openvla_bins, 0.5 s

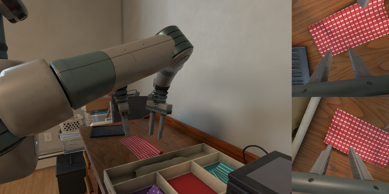R 47 189 843, -11 99 12, -73 -16 67, 46. L -103 182 892, 12 96 26, 29 22 -93, 46. Base. Camera 423, 2 -98 -18

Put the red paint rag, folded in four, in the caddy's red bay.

102 152 176 120 168 136 91 149 162 109 122 84 116 92 128 128 128
